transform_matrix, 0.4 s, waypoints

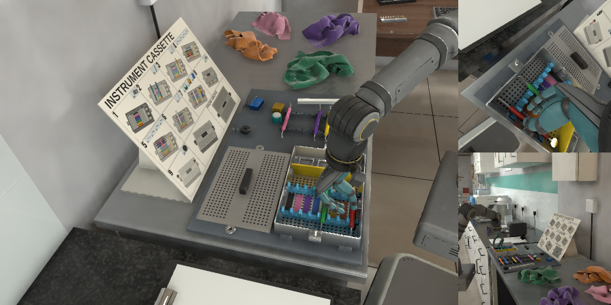R 309 294 48, -53 -13 -84, 83 15 -54, 14, tips 12 25 104, 18 50 105, 3 53 106. Base. Camera 189 779 642, 48 -57 -67, -82 -56 -11
matrix: -0.196 0.828 -0.526 0.309 0.980 0.150 -0.129 0.294 -0.028 -0.540 -0.841 0.048; gripper: 0.014; thumb: 0.012 0.025 0.104; index: 0.018 0.050 0.105; middle: 0.003 0.053 0.106
base: 0.000 0.000 0.000

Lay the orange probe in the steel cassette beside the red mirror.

matrix: -0.196 0.828 -0.526 0.310 0.980 0.150 -0.129 0.294 -0.028 -0.541 -0.841 0.056; gripper: 0.013; thumb: 0.012 0.027 0.105; index: 0.018 0.052 0.105; middle: 0.003 0.052 0.106
